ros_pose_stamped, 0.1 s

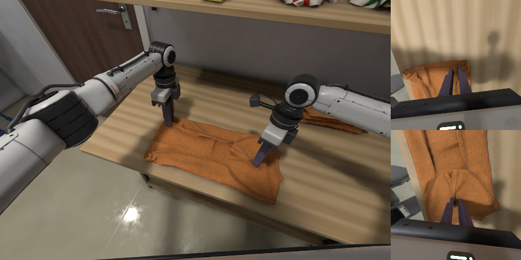R 397 -224 804, -13 12 -98, 72 -67 -18, 15. L 584 74 801, -10 3 -99, 94 -34 -11, 16. Base. Head -3 52. Camera 145 -4 1294, 62 -3 -78, -5 -100 0
right_pose: {position: {x: 0.3973, y: -0.2237, z: 0.8038}, orientation: {x: -0.912, y: -0.401, z: 0.036, w: 0.081}}
right_gripper: {position: 0.0149}
left_pose: {position: {x: 0.5841, y: 0.0739, z: 0.8007}, orientation: {x: -0.816, y: -0.575, z: 0.033, w: 0.042}}
left_gripper: {position: 0.0155}
base: {forward: 0.0000, left: 0.0000, turn_left: 0.000}
head: {pan: -0.052, tilt: 0.901}

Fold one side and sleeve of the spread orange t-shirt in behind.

right_pose: {position: {x: 0.4002, y: -0.2258, z: 0.8048}, orientation: {x: -0.912, y: -0.401, z: 0.035, w: 0.081}}
right_gripper: {position: 0.0099}
left_pose: {position: {x: 0.5870, y: 0.0728, z: 0.8007}, orientation: {x: -0.816, y: -0.575, z: 0.033, w: 0.042}}
left_gripper: {position: 0.0095}
